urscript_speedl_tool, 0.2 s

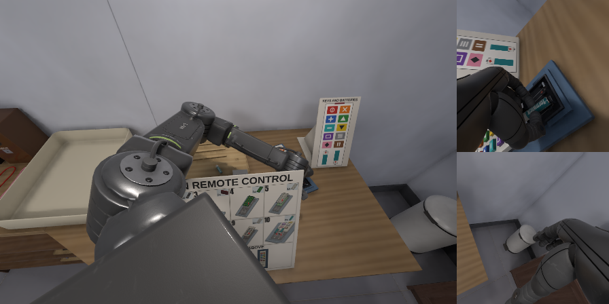R 457 220 68, 0 100 0, 80 0 60, 81, tips 13 -10 103, 18 89 104, 3 89 105, -11 90 102, -24 88 86. L 252 578 356, -8 98 18, -90 1 -44, 1, tips 14 -29 90, 15 -48 92, 5 -37 54, -8 -35 48, -18 -35 44. Base. Head 53 49. Camera 600, 0 76 65, 100 0 0

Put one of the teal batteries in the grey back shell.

speedl(in_tool([0.000, 0.000, 0.000, 0.00, 0.00, 0.00]), a=5) # right
rq_move(0) # right
set_thumb([0.000, 0.000, 0.000]) # right
set_index([0.000, 0.000, 0.000]) # right
set_middle([0.000, 0.000, 0.000]) # right
set_ring([0.000, 0.000, 0.000]) # right
set_little([0.000, 0.000, 0.000]) # right
speedl(in_tool([0.001, 0.002, 0.008, 0.01, 0.16, -0.01]), a=5) # left
rq_move(255) # left
set_thumb([0.000, 0.000, 0.000]) # left
set_index([0.000, 0.000, 0.000]) # left
set_middle([0.000, 0.000, 0.000]) # left
set_ring([0.000, 0.000, 0.000]) # left
set_little([0.000, 0.000, 0.000]) # left
set_base([0.000, 0.000, 0.00])
set_head([0.00, 0.00])
